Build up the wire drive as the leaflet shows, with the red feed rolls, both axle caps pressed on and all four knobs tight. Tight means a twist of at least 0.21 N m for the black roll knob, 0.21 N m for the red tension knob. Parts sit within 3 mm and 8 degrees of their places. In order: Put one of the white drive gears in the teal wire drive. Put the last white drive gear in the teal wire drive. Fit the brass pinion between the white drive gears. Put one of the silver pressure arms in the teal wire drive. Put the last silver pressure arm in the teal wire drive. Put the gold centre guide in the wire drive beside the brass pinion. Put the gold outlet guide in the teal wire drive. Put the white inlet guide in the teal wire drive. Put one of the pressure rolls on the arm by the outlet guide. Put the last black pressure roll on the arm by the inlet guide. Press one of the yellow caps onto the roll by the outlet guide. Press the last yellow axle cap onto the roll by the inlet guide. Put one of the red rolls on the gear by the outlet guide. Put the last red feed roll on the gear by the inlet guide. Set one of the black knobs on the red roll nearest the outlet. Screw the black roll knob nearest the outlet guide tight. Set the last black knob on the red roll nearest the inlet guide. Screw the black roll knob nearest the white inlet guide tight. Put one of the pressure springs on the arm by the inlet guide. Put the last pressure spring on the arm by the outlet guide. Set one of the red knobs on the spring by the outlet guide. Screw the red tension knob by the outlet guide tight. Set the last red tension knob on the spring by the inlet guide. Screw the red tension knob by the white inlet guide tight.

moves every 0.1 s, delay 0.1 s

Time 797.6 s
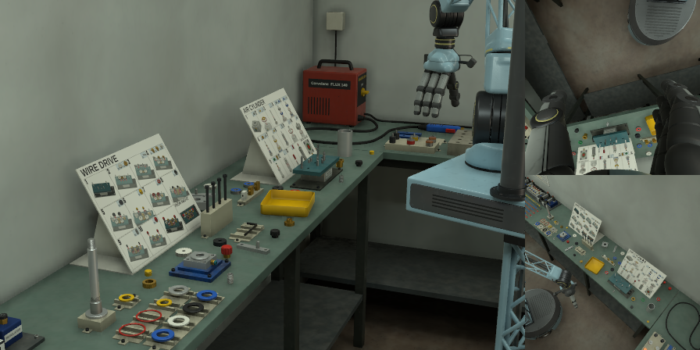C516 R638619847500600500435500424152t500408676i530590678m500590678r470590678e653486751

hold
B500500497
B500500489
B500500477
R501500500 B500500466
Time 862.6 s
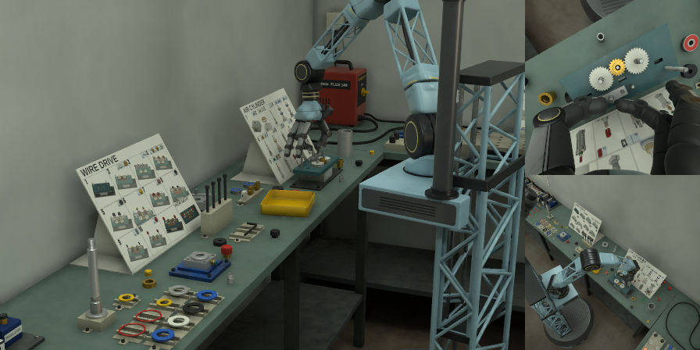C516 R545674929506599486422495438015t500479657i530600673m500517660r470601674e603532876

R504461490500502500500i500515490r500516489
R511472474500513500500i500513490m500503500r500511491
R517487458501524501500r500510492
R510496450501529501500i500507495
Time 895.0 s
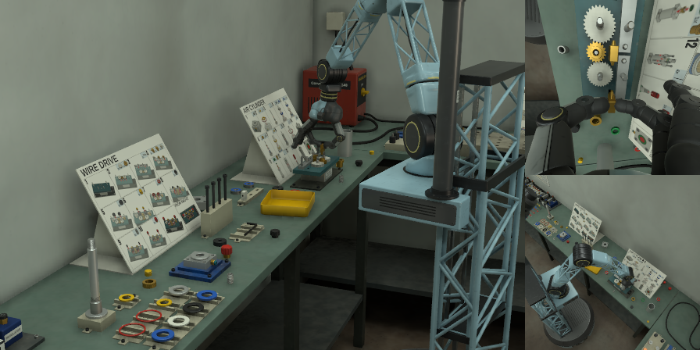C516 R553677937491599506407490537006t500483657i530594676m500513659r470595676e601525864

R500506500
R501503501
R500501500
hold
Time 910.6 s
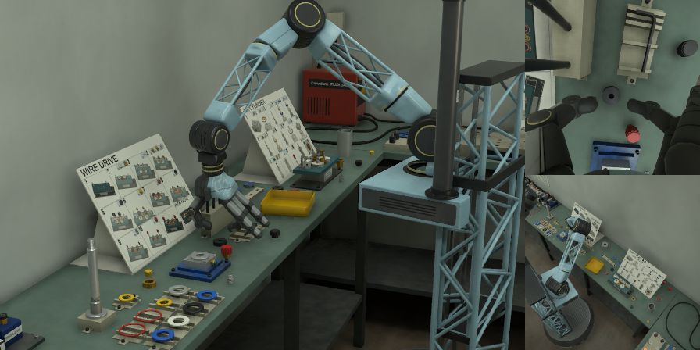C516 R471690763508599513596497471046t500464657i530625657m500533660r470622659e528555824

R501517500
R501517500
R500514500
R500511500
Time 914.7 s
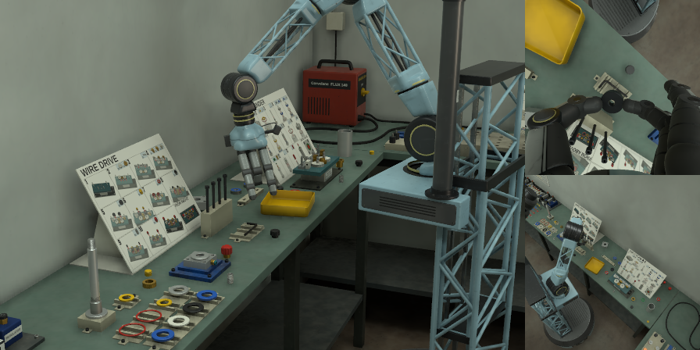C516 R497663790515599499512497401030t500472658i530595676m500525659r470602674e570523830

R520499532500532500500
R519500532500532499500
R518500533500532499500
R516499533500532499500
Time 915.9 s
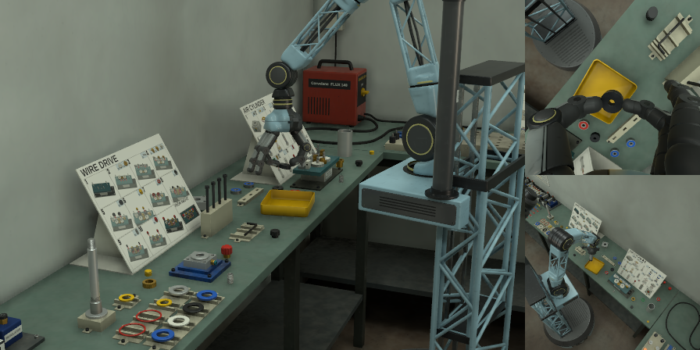C516 R519663834501599485402498481030t500472658i530595676m500525660r470600675e598513826

R516499534500532500500
R516500534500532500500
R516500534501532499500
R516499534501532499500
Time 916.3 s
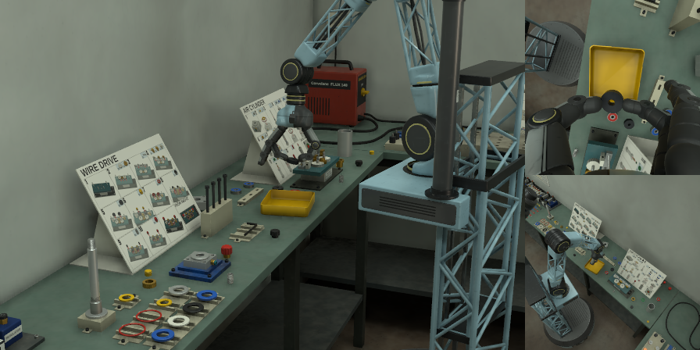C516 R525663848495599486403498524030t500472658i530595676m500525660r470600675e602512825

R516500533500532500500
R516500533500532500500
R516500534501531500500
R515499533501531500500
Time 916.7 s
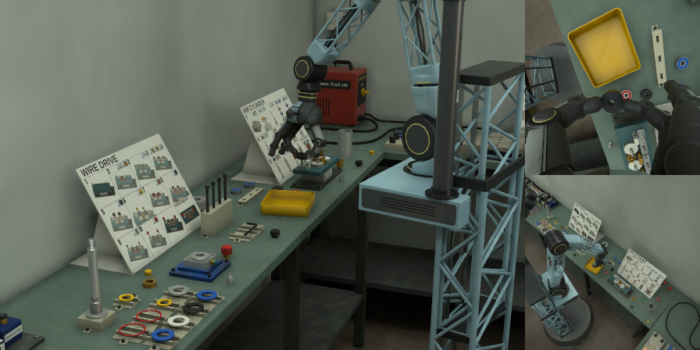C516 R532663863489599490426499568030t500472658i530595676m500525660r470600675e605511825

R514499533501532500500
R513499534500532499500
R512500534500532499500
R510500534501532500500
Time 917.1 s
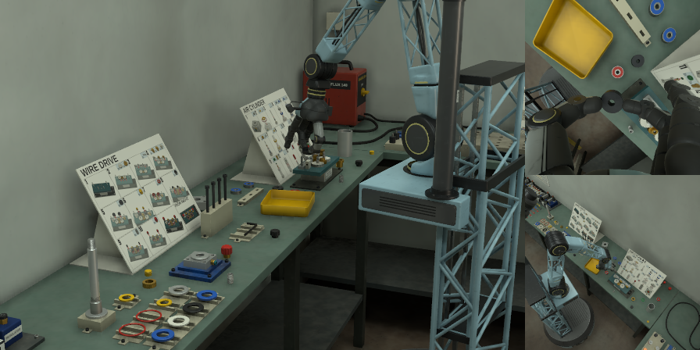C516 R538663880486599496473500596030t500472658i530595676m500525660r470600675e607511827

R509500534501532500500
R507500535501532500500m500488496r500499500
R505500536501532500500
R503499536500532500500
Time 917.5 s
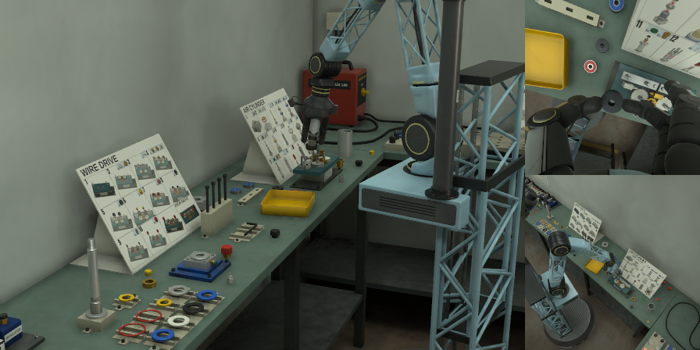C516 R541663895486599504523499597030t500472658i530595676m500525660r470599675e604512831

R502499536500532500500t500509495r500497501
R501500535501532500500
R500501533501532500500
R500501530501532500500r500498501
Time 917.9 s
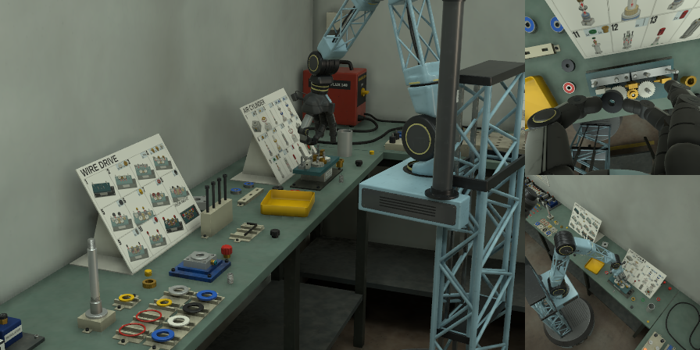C516 R542663909489599509562500579030t500472658i530595676m500525660r470596676e600514835

R501502528501531500500
R502504527501527500500
R503507528501524500500e484509516
R505515528500525500500
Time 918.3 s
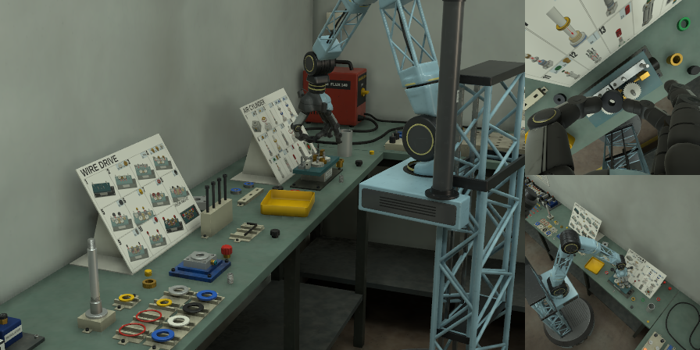C516 R543665924494599514592500540030t500472658i530595676m500525660r470595676e591518842

R507521523500525500500
R504520514501516500500
R502515505501506500500
R502508500
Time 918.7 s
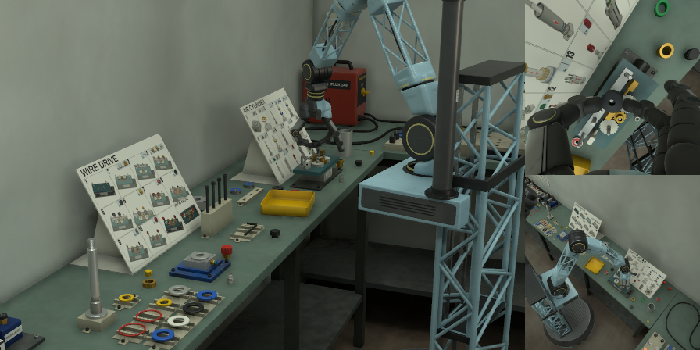C516 R545673930498599514599500516030t500472658i530595676m500525660r470595676e584523848

hold
hold
R500499500
hold
hold
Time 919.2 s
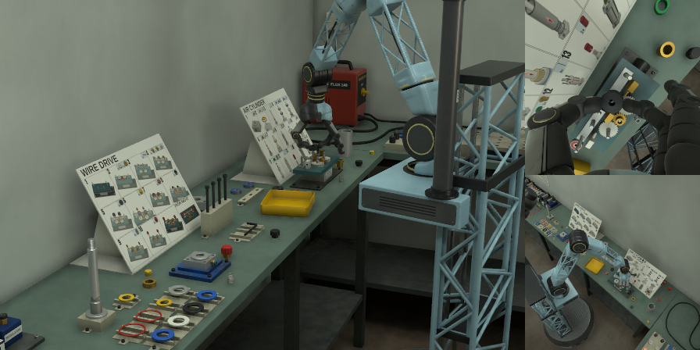C516 R545674930498599515599500516030t500472658i530595676m500525660r470595676e583523848

hold
R500499499499496503500
R500499499498492506500
R502499499497489508500
R501499499497488509500e520499511
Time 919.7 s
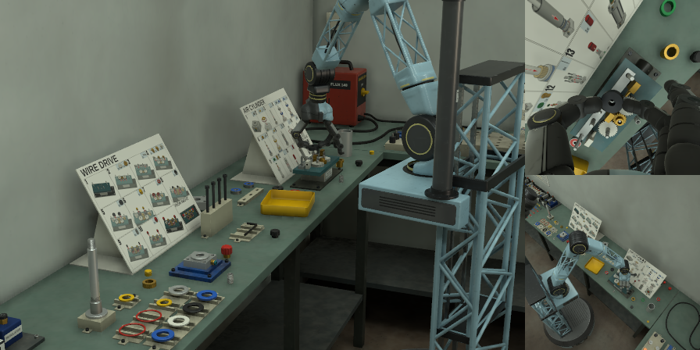C516 R545674930491599512597506524030t500472658i530595676m500526660r470595676e590522851

R501500499497490508500
R500501499498493506500
R501501500499496503500
hold
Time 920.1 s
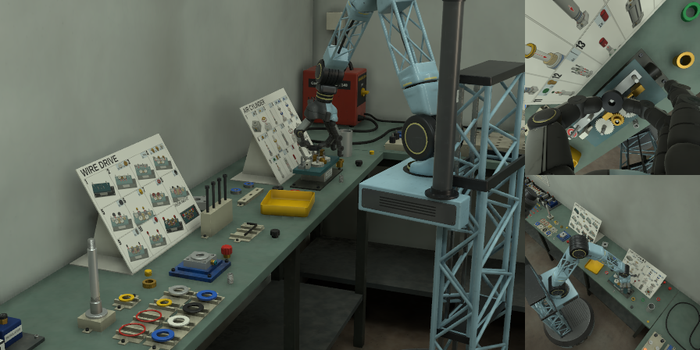C516 R545674930480598507592516536030t500472658i530595676m500526660r470595676e595522854

R500500500499500501500
hold
hold
hold
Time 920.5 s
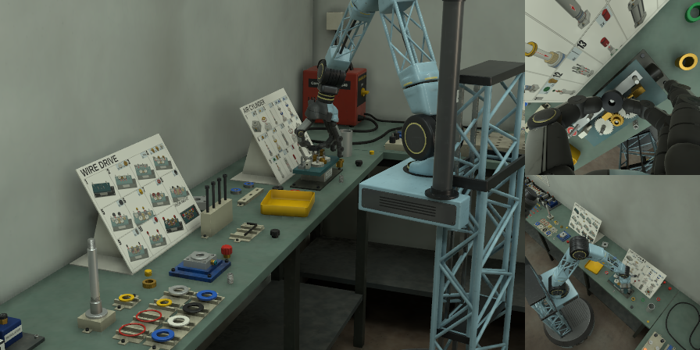C516 R545675930479598506592517536030t500472658i530595676m500526660r470595676e595522855

R500503500
R500506501499500500500
R500507501
R500506500
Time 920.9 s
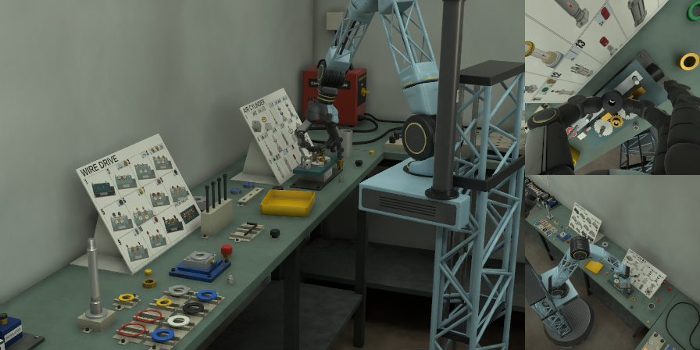C516 R545676930479598505592517536030t500472658i530595676m500526660r470595676e595523856

hold
hold
R500500501
hold
hold
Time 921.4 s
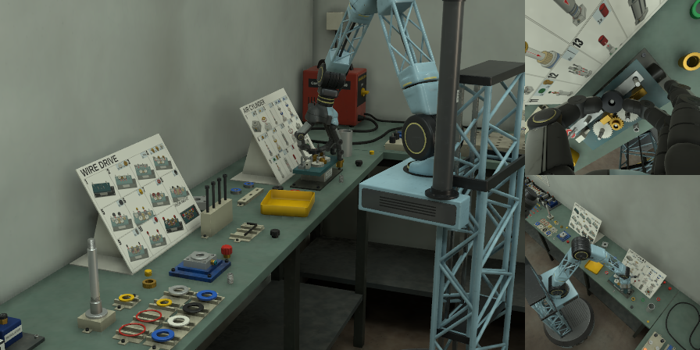C516 R545678930479598505592517536030t500472658i530595676m500525660r470595676e594523857

R500502500
R500504501t500507496m500491496
Rt500502499m500497499
Rt500501500m500501501
Rt500499500
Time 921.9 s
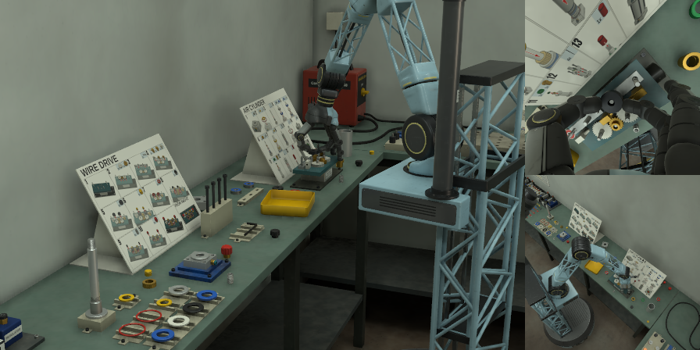C516 R545678930480598506592517536030t500471658i530595676m500525659r470595676e594523858

Rm500502501
Rt500499499m500503501
Rt500498499m500505501
Rt500498500
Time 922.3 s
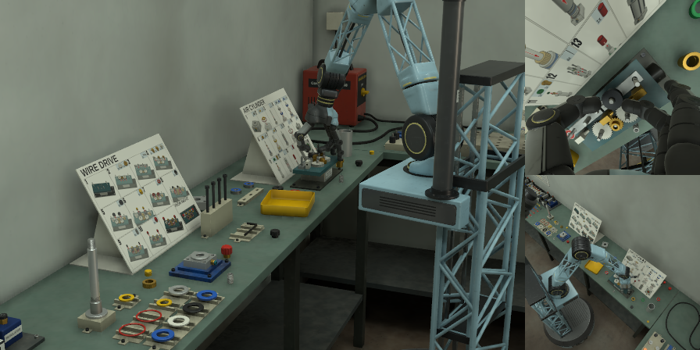C516 R545678930480598506592517536031t500470658i530595676m500525659r470595676e594523858

Rm500506502
Rm500506503
R500501501m500507503
R500496501
R500489500500500500500m500508504
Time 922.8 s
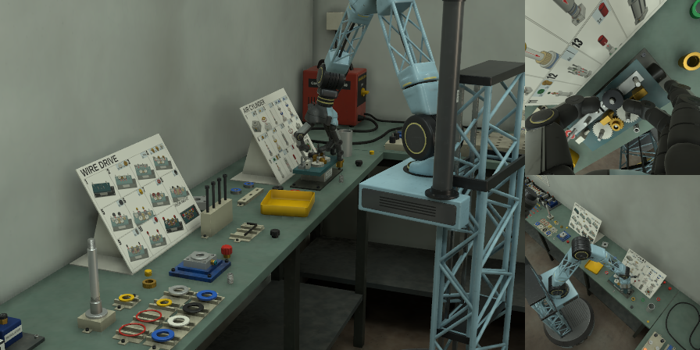C516 R545677930480598506592517536037t500469658i530595676m500529660r470595676e594523857

R497480495500503499500t500496500i500508496m500510502r500509496
R492474488500507498500i500519490m500504499r500517491
R486478481499511496500t500496500i500520488m500500498r500519489
R482485476499513495500i500516489r500515490e492493475
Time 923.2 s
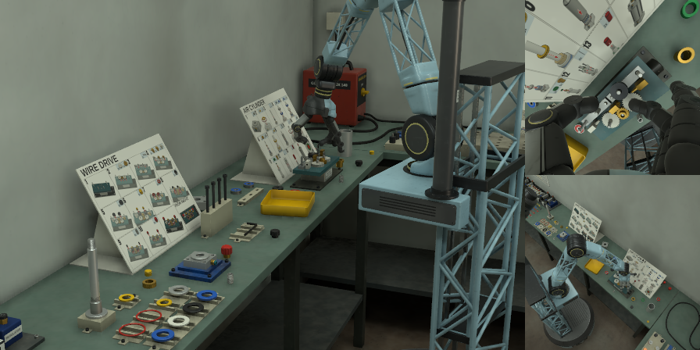C516 R542668925483598507595514527047t500465658i530612667m500536661r470609669e593519847

R480489474500513495500r500512491
R479493472499514495500i500507494r500510492
R477497469499514495500r500507494
R476500468499514494500r500504496
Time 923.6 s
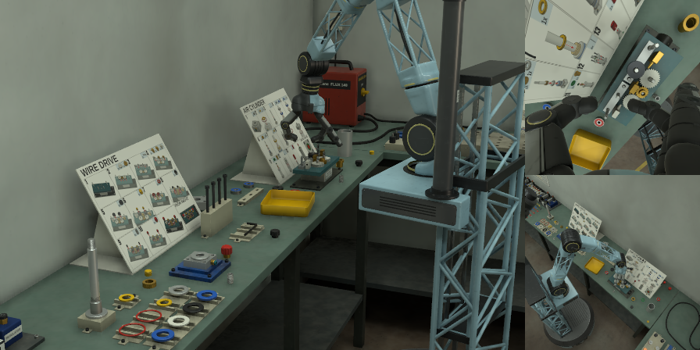C516 R533665913492599509600507506046t500464658i530614666m500534660r470623659e588518837

R475505466498516494500i500506495
R472513463497519494500r500504496
R471523463496521493500r500503497
R473534466496523493500i500506495r500503497
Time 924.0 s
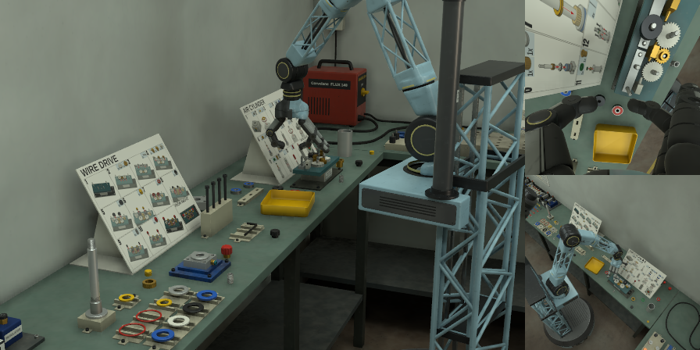C516 R523669899502600506598499481046t500464658i530616665m500534660r470621661e580519833

R477540471495522493500r500503497
R483537478496517495500r500503497
R489529485497511497500i500505496r500503497e466520495
R495520493498505499500i500505496e474515491
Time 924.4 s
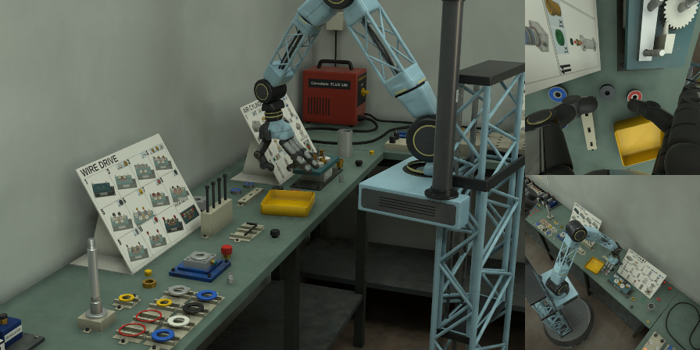C516 R514686887513599498587487453046t500464658i530619662m500534660r470618663e557531831

R498513498i500505496r500503497e485509493
Ri500504496r500503497e494503497
hold
Ri500503497r500505496
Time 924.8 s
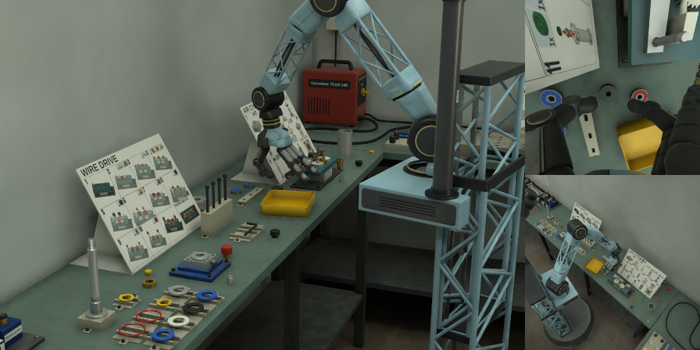C516 R514689886513599497587487452046t500464658i530621660m500534660r470616665e553533829

Ri500505496r500506495
hold
Ri500503497r500505496
Rr500505496
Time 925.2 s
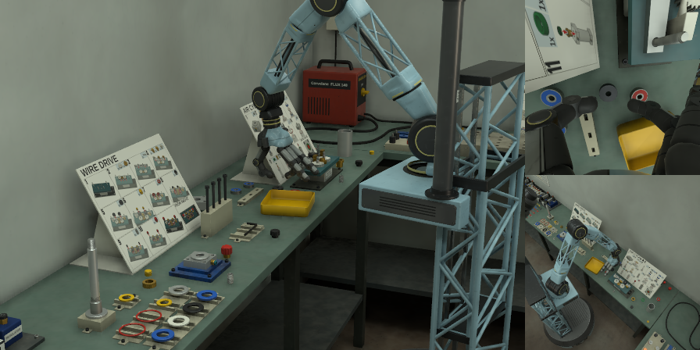C516 R514689886513599497587487452046t500464658i530625656m500534660r470619662e553533829

Rr500505496
R500502500r500503497
R500506500
R499511499
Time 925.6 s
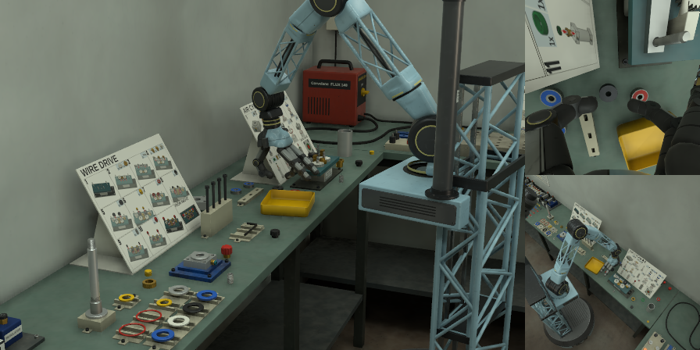C516 R514690886513599497587487452046t500464658i530625656m500534660r470624658e552534830

R499516499501501500500e486510497
R499518499e483512495
R499516499e487510499
R500513501
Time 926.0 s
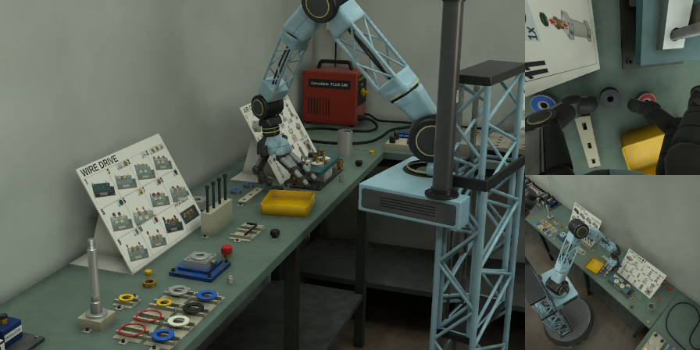C516 R513697886513599497586487451046t500464658i530625656m500534660r470624657e547537829

R501510501
R500507500
hold
R501504499
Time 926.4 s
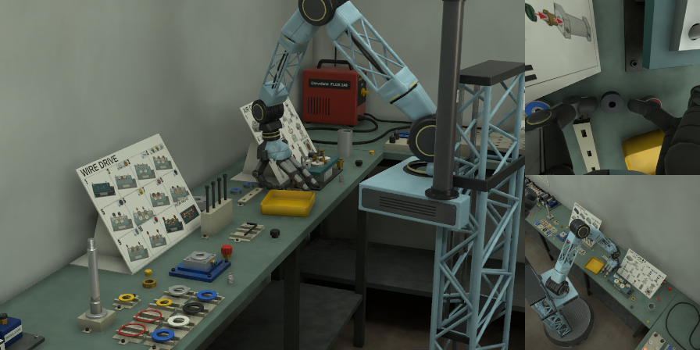C516 R513700886512599498586488451046t500465656i530625656m500534660r470624657e545539830

Rt500504502m500498500
Rt500505502m500496500
Rm500495500
Rt500504501m500495499
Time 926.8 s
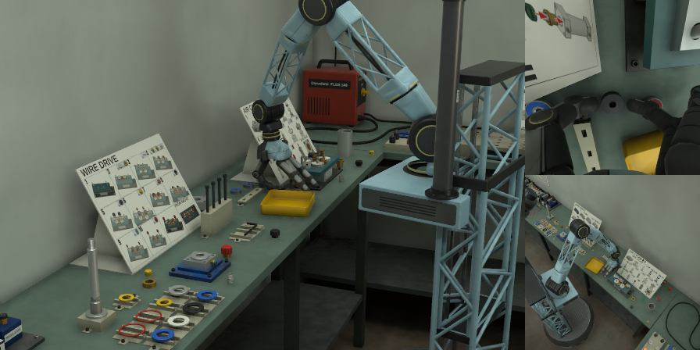C516 R513700886512599498586489451040t500469657i530625656m500532660r470624657e545539830

Rt500503501m500495500
Rm500495500
Rt500498501i500499501m500498499
Rt500501500i500495504m500493497r500496504
Rt500504499i500493506m500489495r500493506
Rt500506498i500493506m500488494r500493506
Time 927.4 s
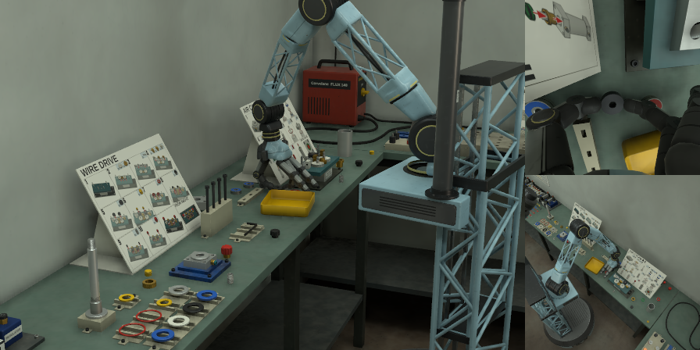C516 R513700886512599498586488451033t500470656i530622659m500527660r470623658e545539830

Rt500508498i500492506m500487495r500492506
Ri500492506r500492506
Ri500492506m500488496r500492506
Ri500492505r500492505
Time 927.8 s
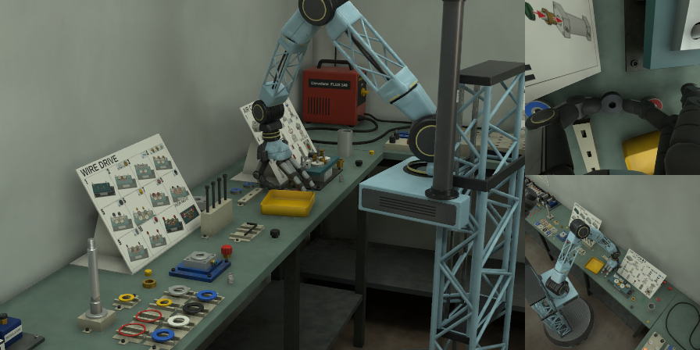C516 R513700886512599498586488451031t500471656i530614665m500525659r470615665e545539830

Ri500492505r500492505
R501501499i500492505r500493504
R501496499i500492505r500492504
R501487499i500492504m500489496
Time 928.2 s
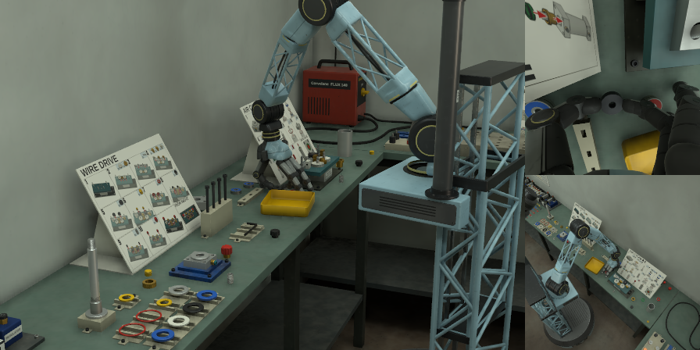C516 R513700886513599498586488451031t500471657i530604672m500525659r470604672e545539830

R500476500t500509497i500496502m500488496r500494503
R500463500t500509497i500497501m500487495r500494503
R500452500i500497501
R503446503500498500500
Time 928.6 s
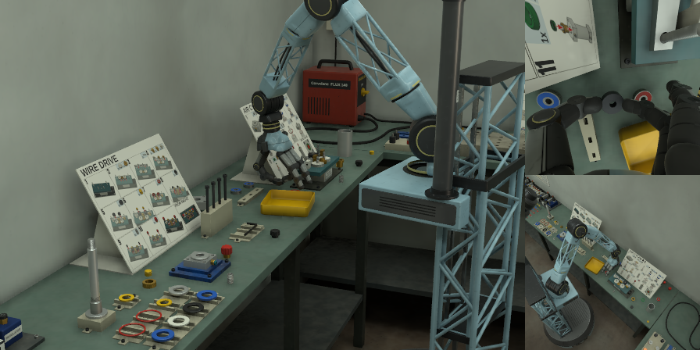C516 R513687886513599498586488451030t500472657i530598675m500525660r470597676e554532824

R509447510500495500500
R519459519500490501500
R531479532501483503500
R538495540502479505500
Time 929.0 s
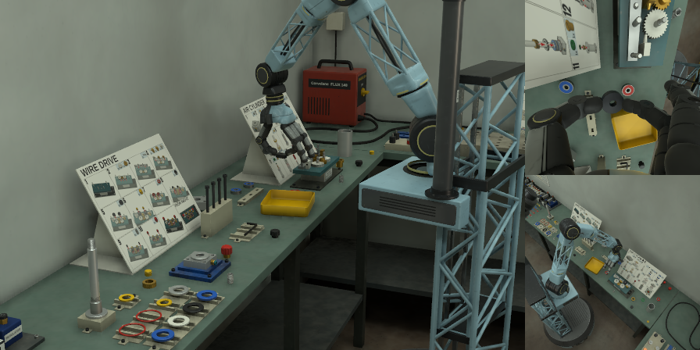C516 R519667892511599500592490462029t500473657i530595676m500525660r470595676e568523824

R538501541502478505500
R535502536501479505500
R529509530501483504500
R522515523501488503500
